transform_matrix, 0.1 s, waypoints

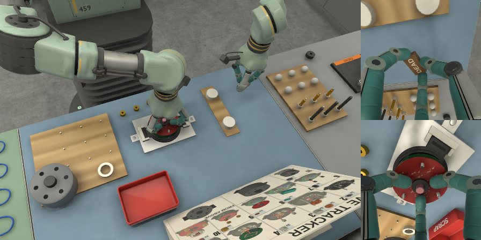R 490 71 45, 0 0 -100, 100 -1 0, 31, tips 0 -24 132, 20 12 132, -20 11 132. L 454 356 80, 0 0 -100, -94 -35 -1, 27, tips 0 7 146, 26 -12 148, -26 -11 148. Base. Camera 845 -92 721, -44 27 -86, 40 91 8
right matrix: 0.011 1.000 -0.001 0.490 1.000 -0.011 0.005 0.071 0.005 -0.001 -1.000 0.045; gripper: 0.031; thumb: 0.000 -0.024 0.132; index: 0.020 0.012 0.132; middle: -0.020 0.011 0.132
left matrix: 0.350 -0.937 0.004 0.454 -0.937 -0.350 0.003 0.356 -0.001 -0.005 -1.000 0.080; gripper: 0.027; thumb: 0.000 0.007 0.146; index: 0.026 -0.012 0.148; middle: -0.026 -0.011 0.148
base: 0.000 0.000 0.000

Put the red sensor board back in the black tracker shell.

right matrix: 0.011 1.000 0.000 0.490 1.000 -0.011 0.005 0.072 0.005 -0.001 -1.000 0.055; gripper: 0.033; thumb: 0.000 -0.025 0.132; index: 0.021 0.012 0.132; middle: -0.021 0.012 0.133
left matrix: 0.344 -0.939 0.002 0.454 -0.939 -0.344 -0.001 0.356 0.002 -0.002 -1.000 0.081; gripper: 0.011; thumb: 0.000 0.005 0.145; index: 0.005 -0.007 0.141; middle: -0.004 -0.007 0.140
